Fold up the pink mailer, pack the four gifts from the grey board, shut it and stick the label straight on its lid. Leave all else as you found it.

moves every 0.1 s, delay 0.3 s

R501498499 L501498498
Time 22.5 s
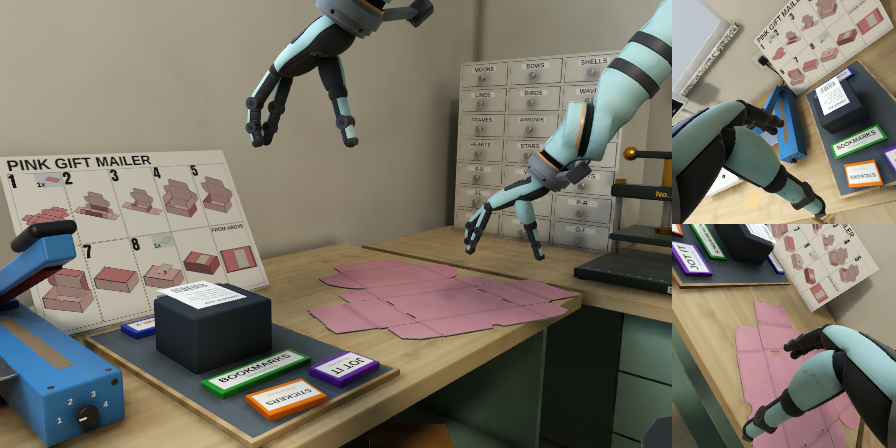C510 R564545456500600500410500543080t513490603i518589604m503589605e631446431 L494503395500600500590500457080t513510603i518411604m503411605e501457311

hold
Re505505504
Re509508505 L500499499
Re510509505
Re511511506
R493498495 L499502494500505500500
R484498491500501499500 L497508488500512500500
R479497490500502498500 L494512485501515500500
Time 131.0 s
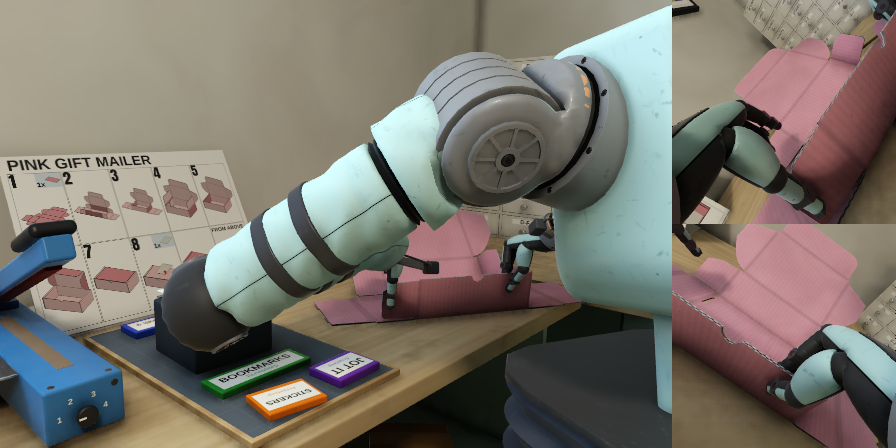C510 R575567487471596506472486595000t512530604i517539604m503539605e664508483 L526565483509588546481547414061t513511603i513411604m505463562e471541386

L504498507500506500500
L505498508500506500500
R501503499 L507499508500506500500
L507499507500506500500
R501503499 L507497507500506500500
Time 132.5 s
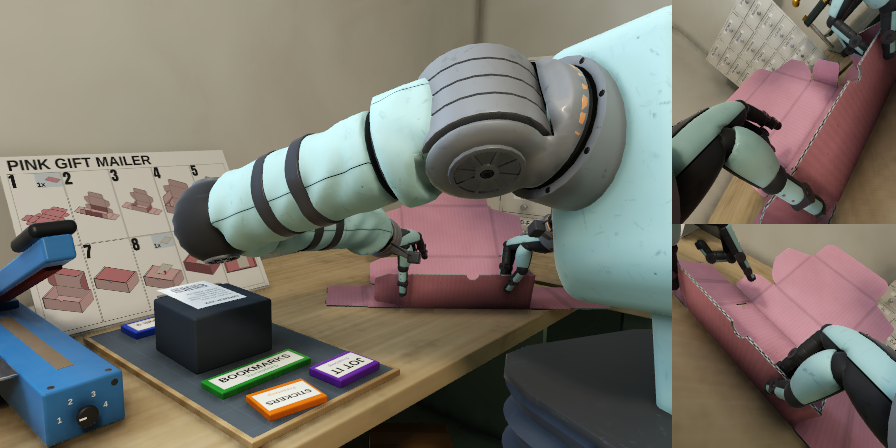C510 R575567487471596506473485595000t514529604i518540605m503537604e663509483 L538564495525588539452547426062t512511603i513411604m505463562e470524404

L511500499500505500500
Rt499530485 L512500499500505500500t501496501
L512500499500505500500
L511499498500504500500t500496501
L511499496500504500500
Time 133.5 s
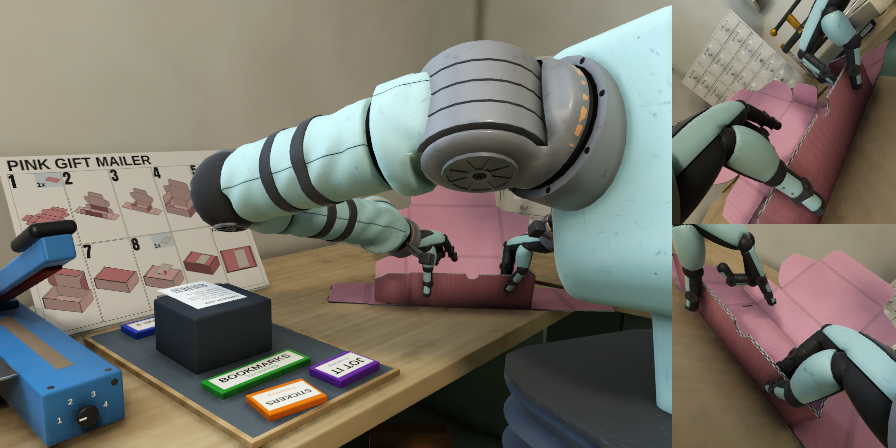C510 R575567487471596506473485595000t514529604i518540605m503537604e663509483 L549564493532588535440548436059t513508604i513411604m505463562e472517412

L506500494
Lt500502499
hold
Lt500501500
Rt497530485i497478487m501494496
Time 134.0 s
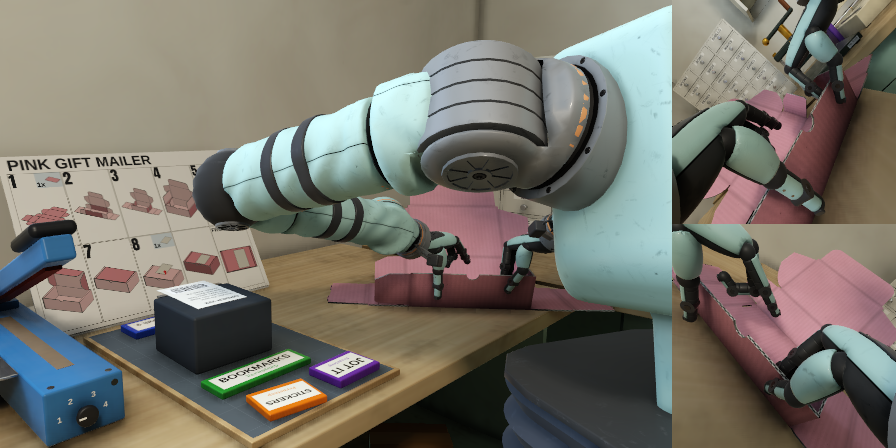C510 R575567487471596506473485595000t514529604i518540605m503537604e663509483 L553565490533588533437547438060t513510604i513411604m505463562e473518412

L496498497498500503500
L486496493494501507500
L479495491491501509500
R500502498m500494497 L477495492490501509500
L478496492490501509500e508439513
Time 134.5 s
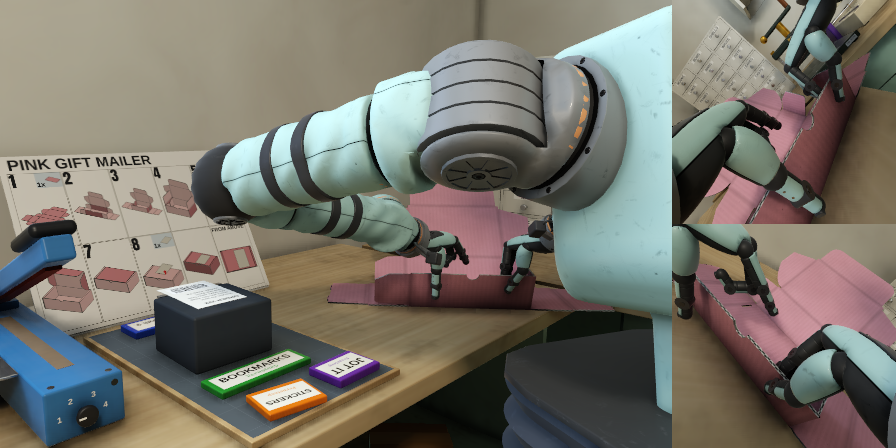C510 R575567487471596506473485595000t514529604i518540605m504538604e663509483 L550564489529591529435541436061t513510603i513411604m505463562e471512413

R500501499 L481498492491500509500e510451510
L483500491492499509500e508470505
R500500499 L484501491492500509500e504484501
L489501493493500507500e502493501
L496501495
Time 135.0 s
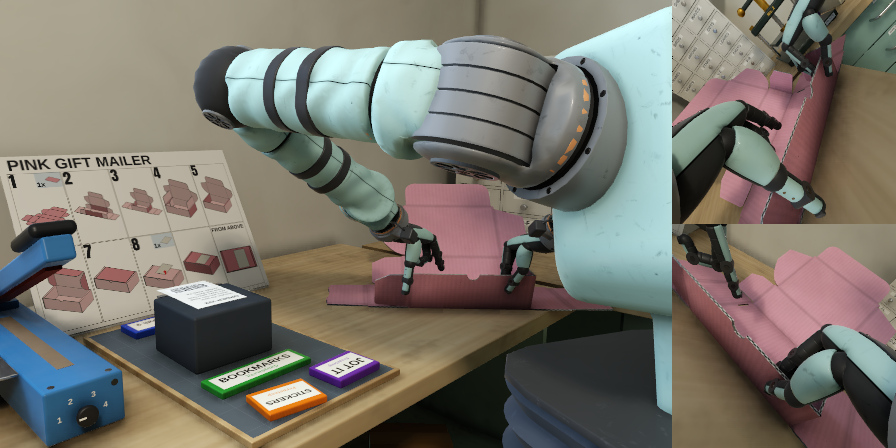C510 R575567487471596506473486595000t514529604i518540605m504538604e663508483 L537564484514598513430519431061t513510603i513411604m505463562e473486417

L499499498
hold
hold
R501501498 L499499495
R501501497 L497500491
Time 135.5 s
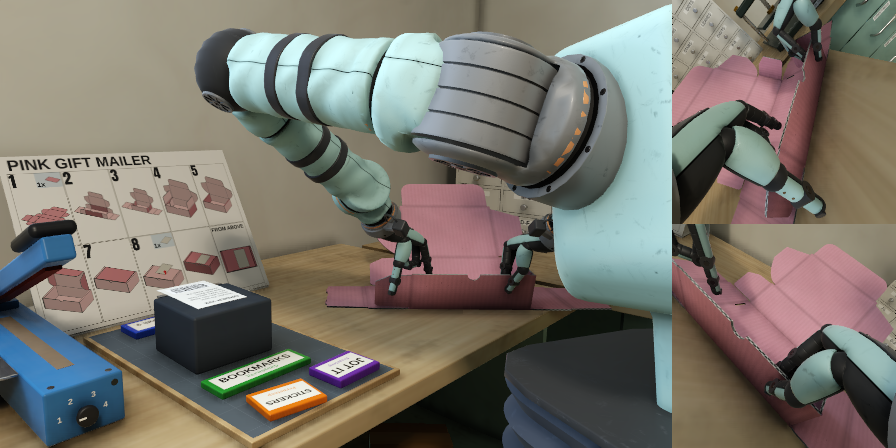C510 R575567487471596506473486595000t513529604i518540605m504538604e663508483 L534565482508599507429510430061t513510603i513411604m505463562e473484417

R501500497 L498499490500498501500
R501500497 L501499489500496501500
R501501497 L504499489500496500500e497500496
R501500497 L504498490500496500500e495505495
R501500497 L503499490500496500500
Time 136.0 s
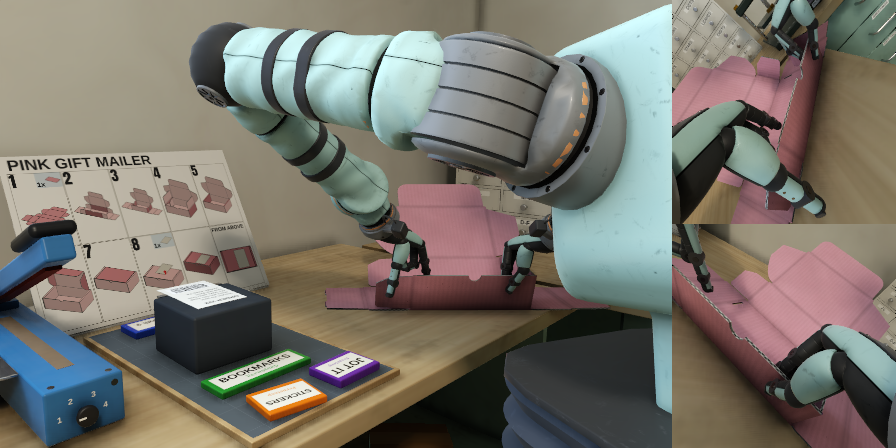C510 R576567486471596506473486595000t513529604i518539605m504538605e664509483 L533565479507599508431510428061t513510603i513411604m505463562e472483414

R501500497 L502500490500496499500
R501500497 L502499490500496500500
R501500496 L503499490500495500500
R501500496 L503499490500495500500
R501500497 L504498490500496500500
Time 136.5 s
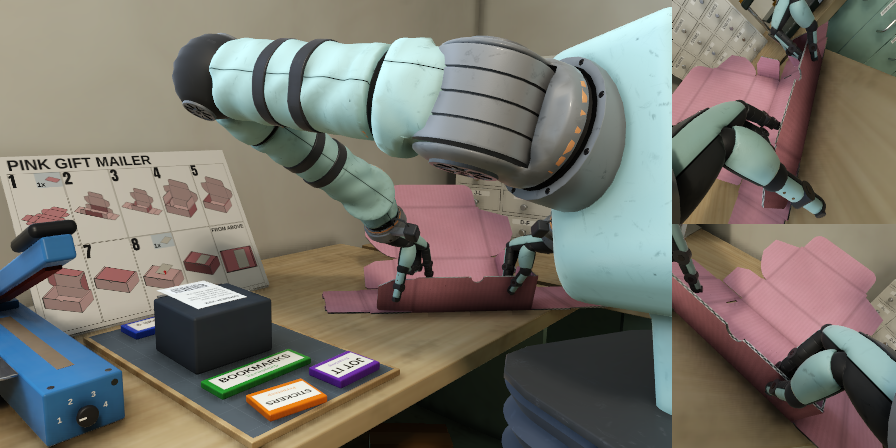C510 R576567485471596506473486595000t512529604i518539604m504538605e664509483 L534565474506599508437510423061t513510603i513411604m505463562e468487410

R501500497 L504498491500496500500
R501500497 L502499492500496500500
Ri497480488 L501499494500497500500
hold
hold
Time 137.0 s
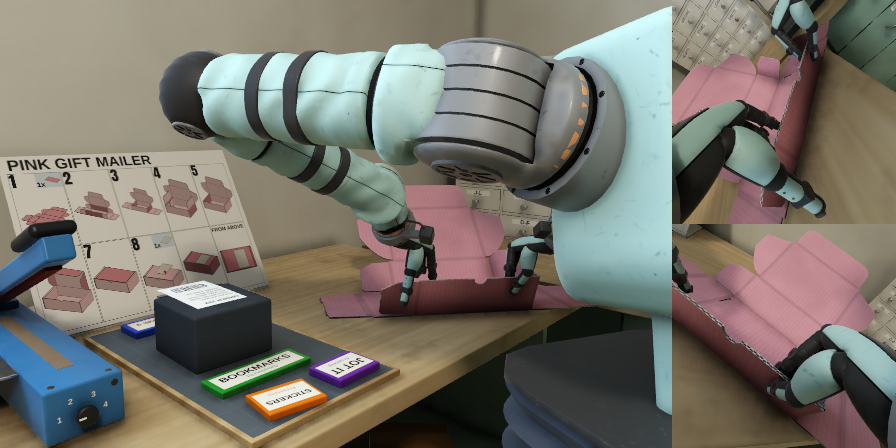C510 R576567484471596506473486595000t511529604i518539604m505539605e664510483 L535564469505599509444510418061t513510603i513411604m505463562e466492407

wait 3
L501499499
hold
L501498499
hold
hold
Rt500523490i498485492m500494497
Rt500508498i499495498m500498499
Rt500499500i500501500m500501500
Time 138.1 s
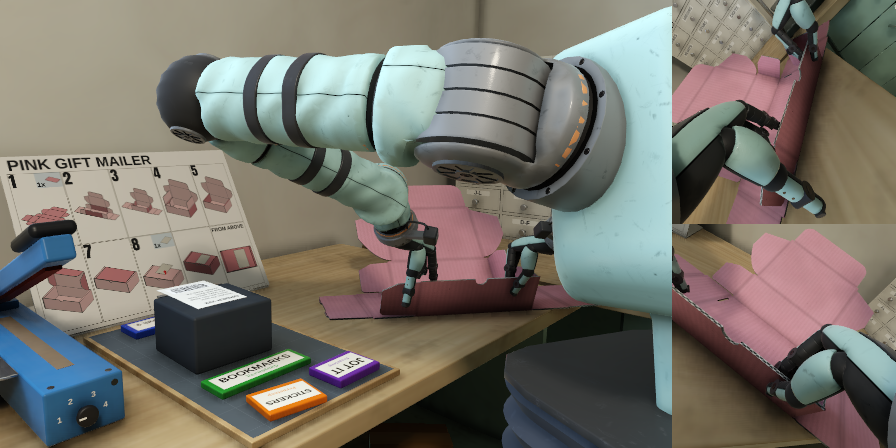C510 R576567484471596506473486595000t511529604i518539604m505539605e664510483 L536564468505599508445510417061t513510603i513411604m505463562e466492406

Rt500499500i500501500
Rt499499500i501503501m500502500
Rt499499499m500503500
R500499499t500496499i501510501m500508500
Rt500491499i500519499m500514500 L501499499
Rt501489500i500520499m499517500
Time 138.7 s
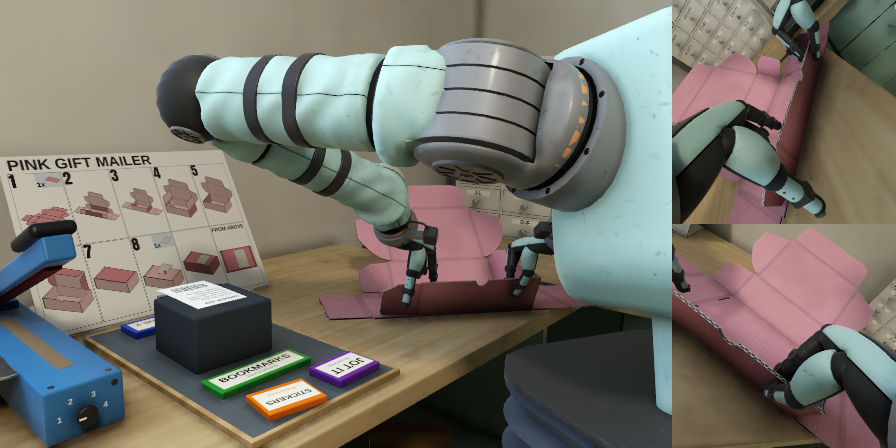C510 R576568484471596505472486595002t512525605i518540605m505541605e664510483 L536564468505599508445510417061t513510603i513411604m505463562e466492406

Rt501494501i500514500
Rt501499501i500506501
Rt500503500
Rt500503500
hold
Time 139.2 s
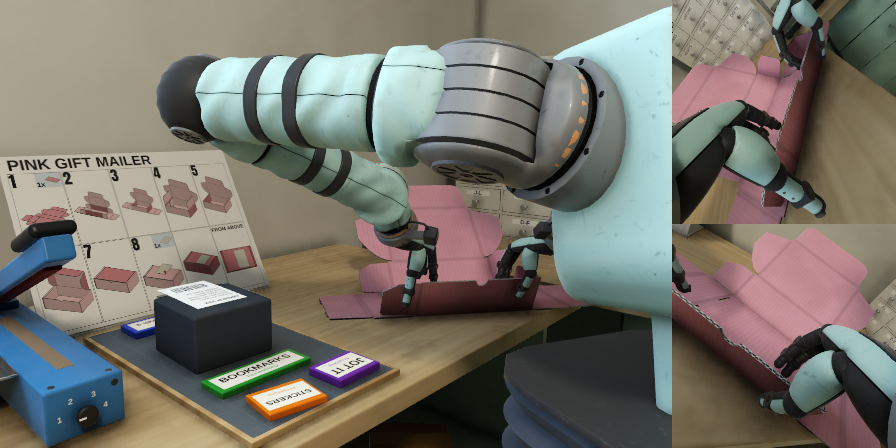C510 R576568484471596505472486595030t512517605i518560605m504559605e664510483 L536565468505599508445510417061t513510603i513411604m505463562e466493406

hold
hold
hold
R501498498
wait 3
R502488497 L499498500502499499500
R503479495 L498497501504497498500
R501480496e500485501 L497498501504496498500
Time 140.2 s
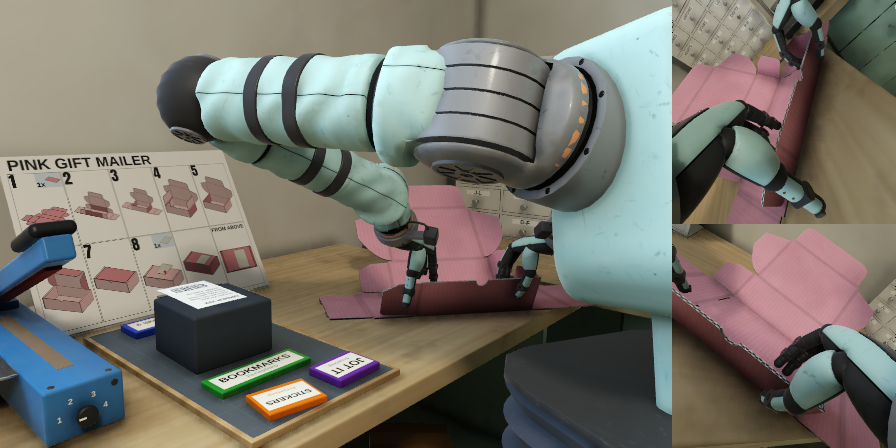C510 R577567484471596506472486595028t512519605i518560605m504560605e664510483 L536565468505599508445510417061t513510603i513411604m505463562e466493406

R499484498 L497498502504496498500
R498485500 L497498503505497498500
R497487501500499500500 L497498502504497498500
R496491506499495499500 L498497502504496497500
R495496512499492497500 L498497503505496497500
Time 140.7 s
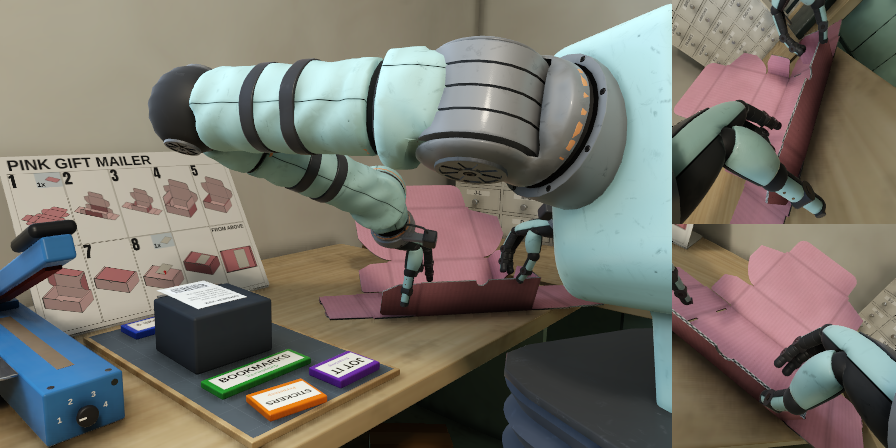C510 R577559483471596506472486595028t512519605i518560605m504560605e664503484 L534564470508598515450517415061t513510603i513411604m505463562e464497402

R494498516499490497500 L498498502505497498500
R494499517498489497500 L498498502504497498500
R495498517499490497500 L499497502504497498500
R495498517499490498500 L498497502504496498500
R494501516499490498500 L498497502504496498500
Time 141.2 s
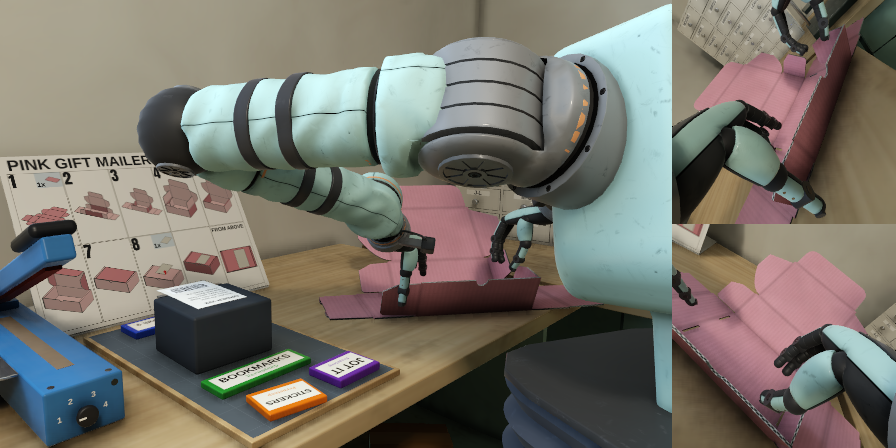C510 R574556489475597500460489591028t512519605i518560605m504560605e666498483 L533563472511596524457527414061t513510603i513411604m505463562e462503399

R493505515500490498500 L498498502505497498500
R494508514500490499500 L497500503504496498500
R494509513500491499500e493500502 L496501504504495499500
R494509514500491498500 L496502505504496499500
R494509514500491498500 L497502506504496499500
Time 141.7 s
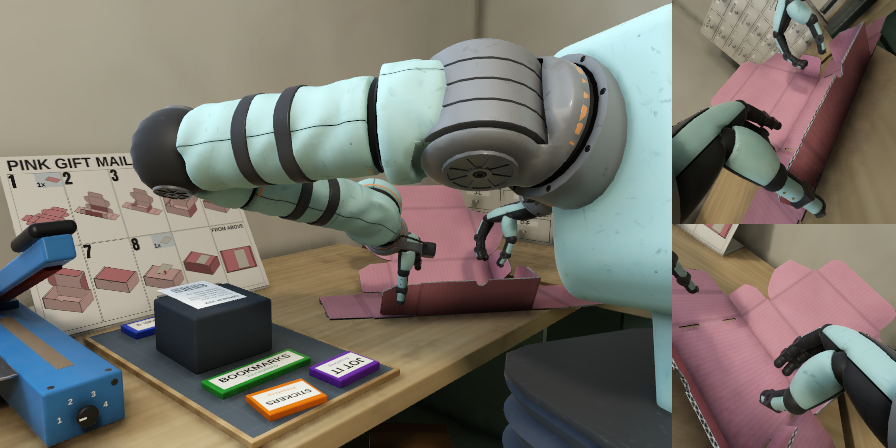C510 R570558498481598494442493581028t512519605i518560605m504560605e665497484 L531563474513594532464535413061t513510603i513411604m505463562e462508395

R496512509 L497503506504495499500
R499514504 L497503506504495499500
R500515502 L497502505503496499500
R500514501 L497501505504496499500
R501514500 L497502506504495499500
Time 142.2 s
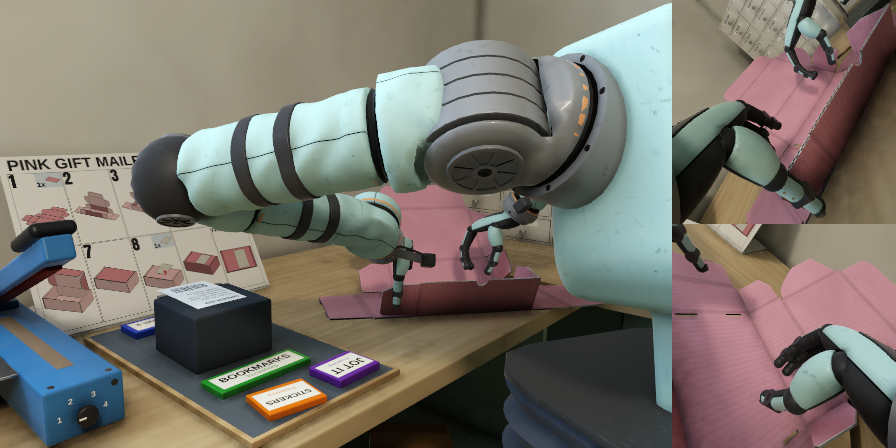C510 R567565505484598491431496573028t512519605i518560605m504560605e661499485 L529565478512591540473541413061t513510603i513411604m505463562e463516394

R501513500 L497502506503495499500
R500508500 L498501503
L500499500501499500500
L500498499501500500500
hold
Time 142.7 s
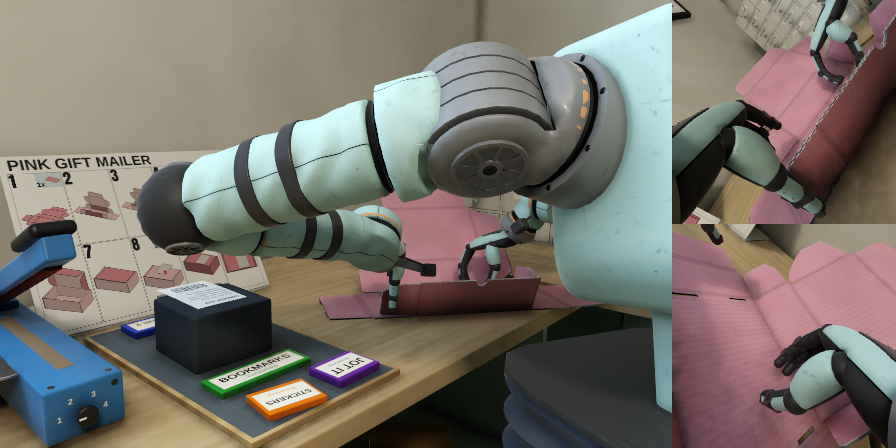C510 R567574506484598491432496573028t512519605i518560605m504560605e659505485 L527566481511588545481547414061t513510603i513411604m505463562e464521393

R501498499500499500500
R501499499
hold
R501500499
R501505499
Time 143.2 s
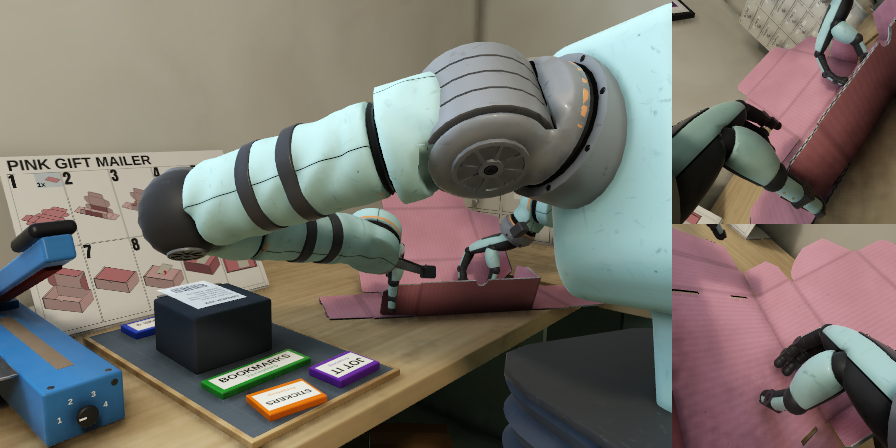C510 R567574506484598491431495572028t512519605i518560605m504560605e659504485 L527566482511588546481547414061t513510603i513411604m505463562e464522393

R500511499
R500511499
hold
R500509500
R500508500t501499501
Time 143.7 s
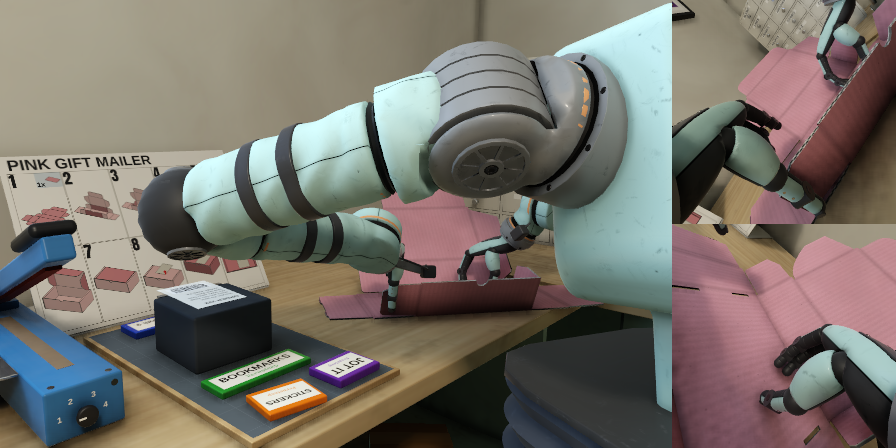C510 R567575506484598491431495572028t512519604i518560605m504560605e659506484 L527566481511588546481548414061t513510603i513411604m505463562e464522393

Rt501499501m499500501
R500507500t501501500i500498499
Rt501506499i499495499m500499500
R501507499t501507499
R501506499t501507499
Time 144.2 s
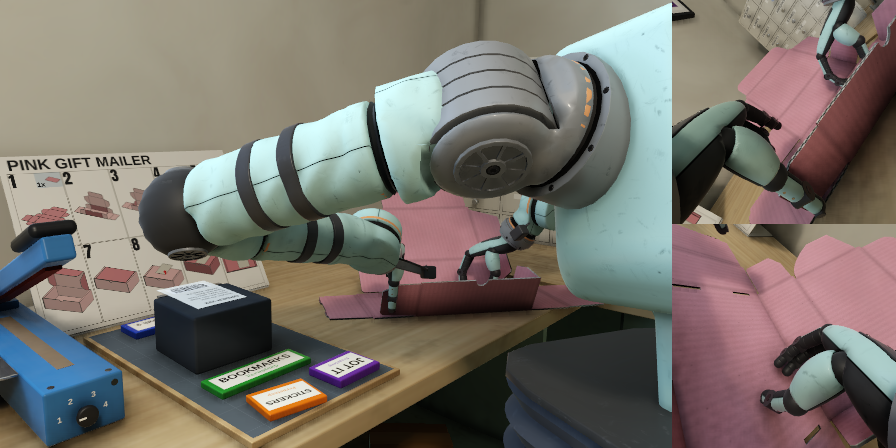C510 R567575506485598491431496572028t512519604i518560605m503559605e659505485 L527566481511588546481547414061t513510603i513411604m505463562e464522393

Ri500499500
Rt501505500
R500507500t501504500i500501500
hold
Rt500503500i500502500
Rt500502500
Rt500501500
